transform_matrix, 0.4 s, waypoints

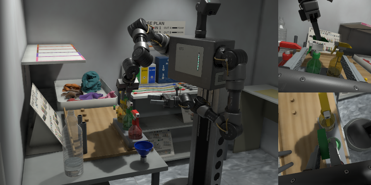R 518 -78 244, -13 -43 -89, -96 28 0, 21. L 371 -36 222, 88 -47 9, -47 -88 0, 86. Base. Camera 1287 1106 695, -56 -77 -29, -81 58 2
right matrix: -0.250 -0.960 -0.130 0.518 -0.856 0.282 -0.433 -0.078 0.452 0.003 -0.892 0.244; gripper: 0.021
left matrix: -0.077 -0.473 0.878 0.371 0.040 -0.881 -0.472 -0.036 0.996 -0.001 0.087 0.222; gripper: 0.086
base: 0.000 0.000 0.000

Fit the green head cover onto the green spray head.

right matrix: -0.250 -0.960 -0.130 0.507 -0.856 0.281 -0.433 -0.075 0.452 0.003 -0.892 0.244; gripper: 0.000
left matrix: -0.077 -0.473 0.878 0.371 0.040 -0.881 -0.472 -0.037 0.996 -0.001 0.087 0.222
